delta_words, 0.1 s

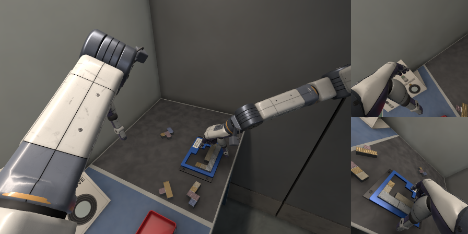R 119 569 511, 1 100 2, -88 0 47, 70, tips 15 -12 123, 16 102 125, 6 44 77, -10 40 66, -21 39 60. L -198 291 346, 0 100 0, 89 0 -46, 96, tips 15 12 123, 21 -106 124, 4 -106 125, -13 -107 122, -28 -104 102. Base. Camera 1481, -4 60 80, 100 6 0

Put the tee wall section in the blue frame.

R open 1t500500500i500504499m500500499r500500500l501499499 B500500500
